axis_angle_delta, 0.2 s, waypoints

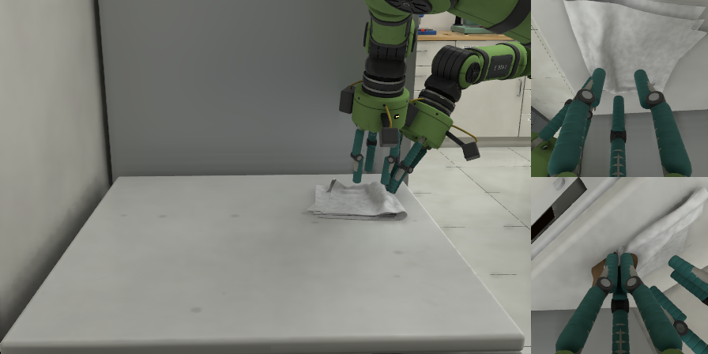R 470 120 873, 21 47 -86, -71 67 20, 4. L 473 179 909, 19 -14 -97, 33 94 -7, 38. Camera -81 1005 1199, 66 -69 -29, -72 -69 0

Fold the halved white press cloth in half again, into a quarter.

right position: 0.0 -0.1 -0.1; rotation: 0.38 0.66 0.65 0.1; gripper: 0.0
left position: 2.1 -0.2 -0.2; rotation: -0.69 0.72 0.00 10.1; gripper: 3.9
